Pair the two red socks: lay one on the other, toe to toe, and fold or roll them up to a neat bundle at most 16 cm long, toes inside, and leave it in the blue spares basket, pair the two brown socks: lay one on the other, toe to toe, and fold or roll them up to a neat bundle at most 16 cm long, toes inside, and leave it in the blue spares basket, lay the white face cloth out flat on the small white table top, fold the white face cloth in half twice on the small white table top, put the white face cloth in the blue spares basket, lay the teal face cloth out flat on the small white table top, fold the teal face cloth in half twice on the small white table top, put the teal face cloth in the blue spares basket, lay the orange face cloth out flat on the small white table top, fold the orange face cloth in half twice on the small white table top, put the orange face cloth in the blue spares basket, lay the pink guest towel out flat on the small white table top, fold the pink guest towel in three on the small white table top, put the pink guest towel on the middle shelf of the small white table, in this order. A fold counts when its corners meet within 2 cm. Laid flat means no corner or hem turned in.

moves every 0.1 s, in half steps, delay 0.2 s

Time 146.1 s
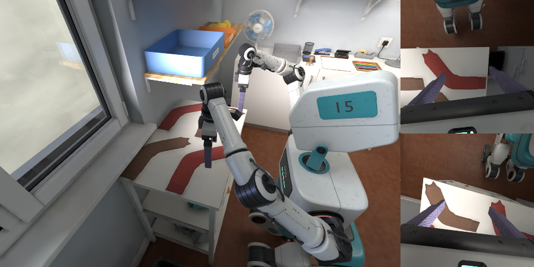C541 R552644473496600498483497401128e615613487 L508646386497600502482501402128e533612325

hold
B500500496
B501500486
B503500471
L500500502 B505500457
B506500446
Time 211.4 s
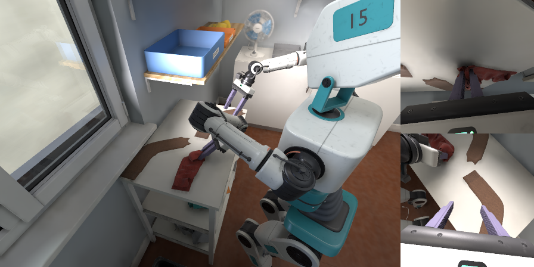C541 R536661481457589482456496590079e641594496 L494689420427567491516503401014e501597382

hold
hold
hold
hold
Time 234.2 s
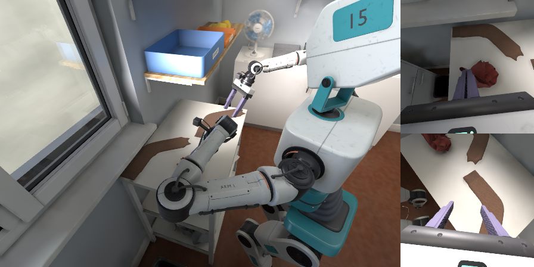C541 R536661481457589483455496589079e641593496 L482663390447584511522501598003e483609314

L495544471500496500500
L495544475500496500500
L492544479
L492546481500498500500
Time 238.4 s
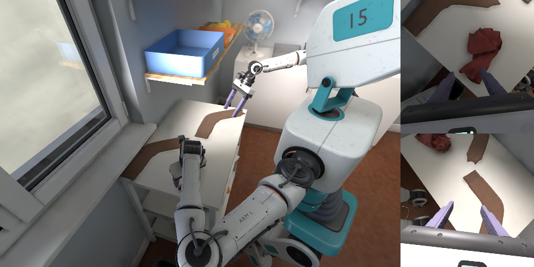C541 R536661481457589483455496589079e641593496 L481677379486596523588501548075e498613285

L504498502502532502503
L506498503504532502500
L506498503506532501500
L504498502506532501500
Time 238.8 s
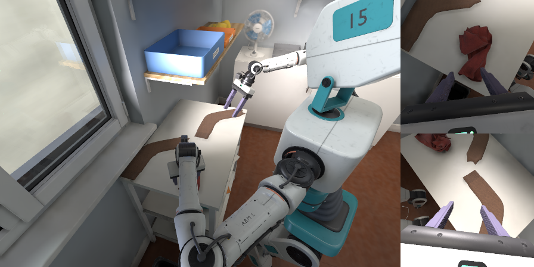C541 R536661481457589483455496589079e641593496 L482676379490596527596502528078e499613283

L504498502506532501500
L504498502508532501500
L504498502510530499505
L502500502508524499500
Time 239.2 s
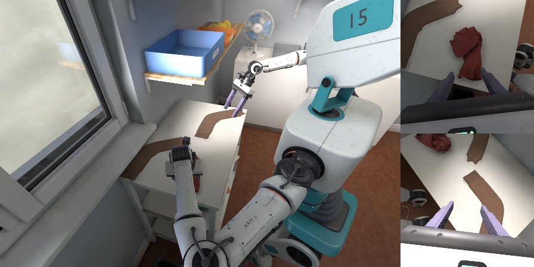C541 R536661481457589483455496589079e641593496 L483676379498594533600501503078e500613281

L500500502506518501500
L500500500502510500500
hold
hold
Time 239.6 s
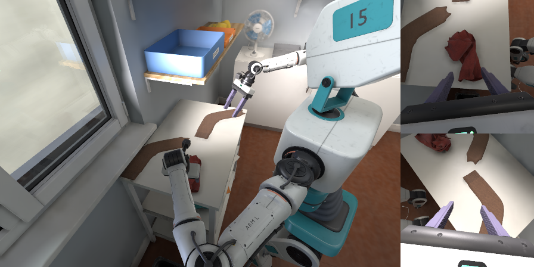C541 R536661481457589483455496589079e641593496 L483675380504592538599502487083e502614280

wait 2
L505512507500504500497
L511526511500508500496
L511540509500510500506
L509546507500508500500
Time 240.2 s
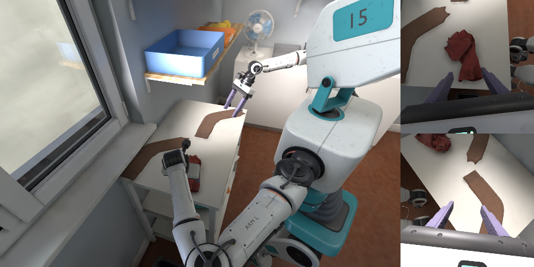C541 R536661481457589483455496589079e641593496 L484677380505592538599501484083e501614281

L506542505500504500500
L504530504
L502514502
L500504500
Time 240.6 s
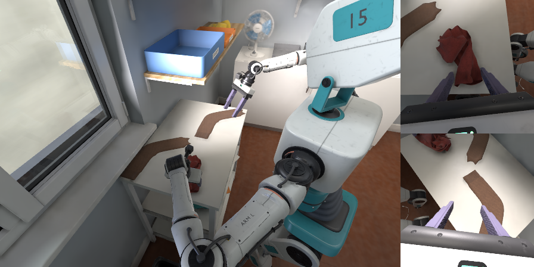C541 R536661481457589483455496589079e641593496 L486686382507593537598501480079e499615283

hold
hold
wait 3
L500504500
L500506500
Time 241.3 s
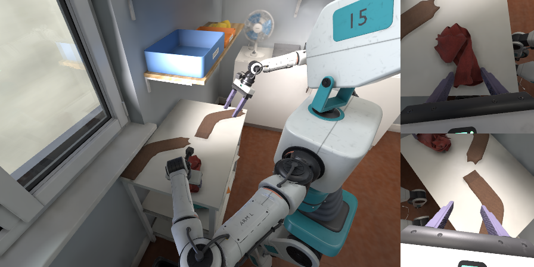C541 R536661481457589483455496589079e641593496 L486688382507592537598501480079e499615283

L500508500
L500508500
L500506500
L500506500
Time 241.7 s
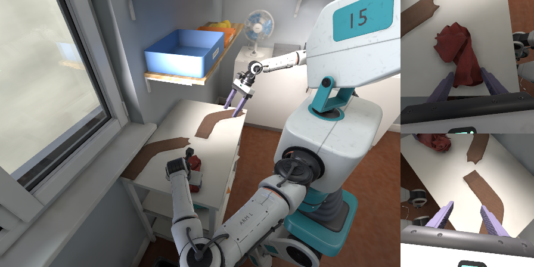C541 R536661481457589483455496589079e641593496 L486689382507592537598501480079e499615283

L500506500
L500506500
L500506500
L500508500500500500474
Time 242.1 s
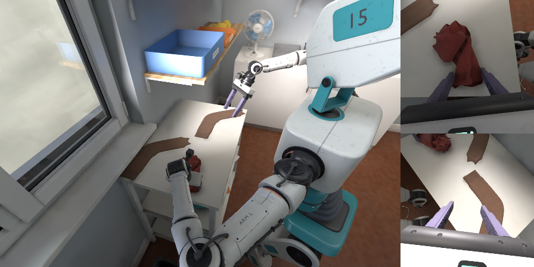C541 R536661481457589483455496589079e641593496 L486690382507592538598501480078e499615283

hold
L500506500
hold
hold
hold
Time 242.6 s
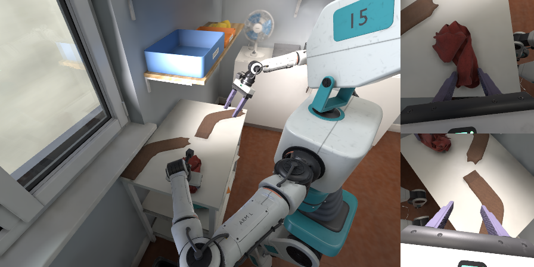C541 R537661481457589483455496589079e641593496 L486690382507592538598501479052e499615283

L498506498500500500473
hold
hold
hold
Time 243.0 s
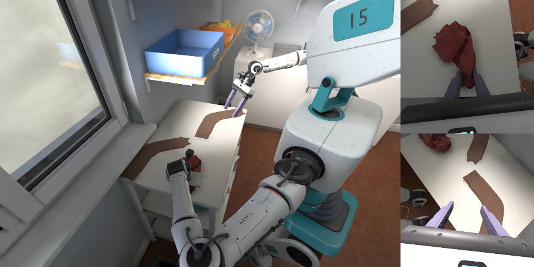C541 R536661481457589483455496589079e641593496 L486690382507592538598501479026e499615283

L500506500498500502490
L500506500498500502490
L500506498500500500492
L500506498500500500492
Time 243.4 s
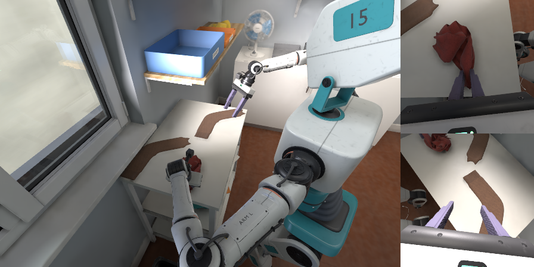C541 R536661481457589483455496589079e641593496 L486690382507592538598501479016e499615283

L498506498500500500492
hold
hold
L500508500498500500495
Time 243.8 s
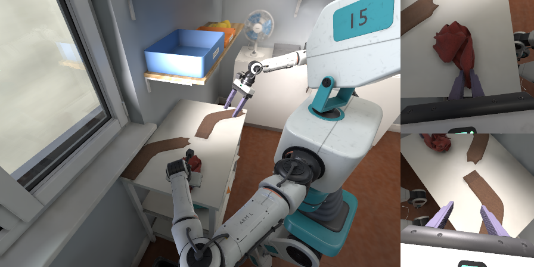C541 R536661481457589483455496589079e641593496 L486690382507592538598501479009e499615283

L500506500498500500495
L500506498
hold
hold
hold
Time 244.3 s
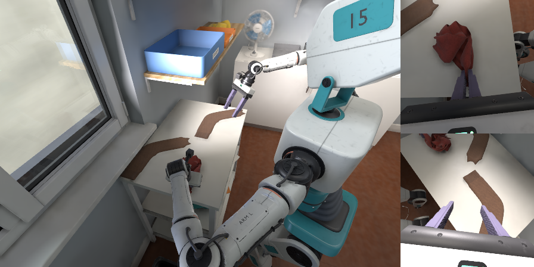C541 R536661481457589483455496589079e641593496 L486690382507592538598501479008e499615283

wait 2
L500488500
L500468502500498498500
L503448508
L507436513
L506434519
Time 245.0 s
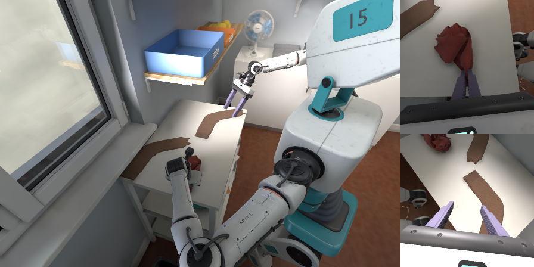C541 R536661481457589483455496589079e641593496 L486687382507592538598501480008e499615283

L503436525
L505436531
L506436537
L506438539
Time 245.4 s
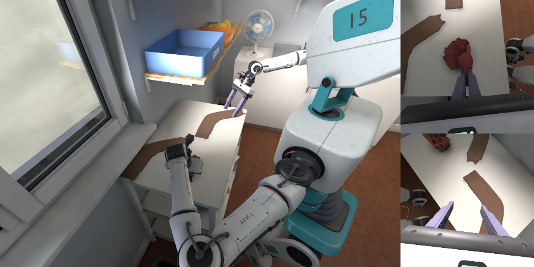C541 R536661481457589483455496589079e641593496 L487673386507592538598500480008e497614285

L504440541
L506442541
L508444539e477480544
L508442537e482474538
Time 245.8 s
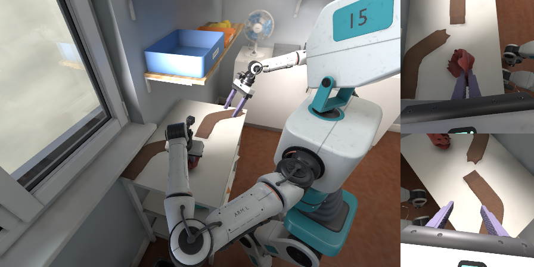C541 R536661481457589483455496589079e641593496 L489659394507592538598500480007e492612293

L509440533502500500500
L513438530504500500500
L517436528506500499500
L521436528508500499500
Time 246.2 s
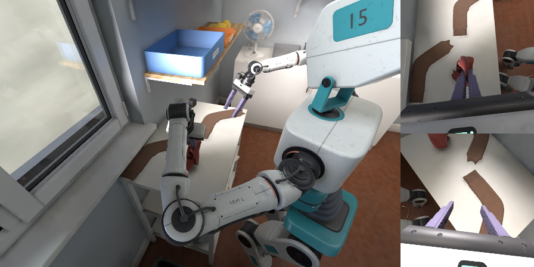C541 R536662481457589483455496589079e641593496 L491646402507592538598500480007e487607302

L523438533510500499500
L525438531512500497500
L521434528512500497500
L517434526512500497500
